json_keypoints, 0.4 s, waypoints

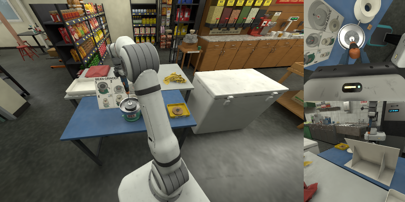R 623 -22 1142, -8 -8 -99, -98 -19 10, 32. Camera -4 111 1558, 64 -35 -68, -48 -88 0
{"arm": {"points": [632.5, -11.5, 1261.1, 647.9, -16.6, 1139.4, 597.5, -26.7, 1144.4]}}

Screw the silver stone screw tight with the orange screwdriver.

{"arm": {"points": [638.7, -19.3, 1257.8, 645.1, -30.4, 1136.6, 605.4, -14.2, 1140.7]}}
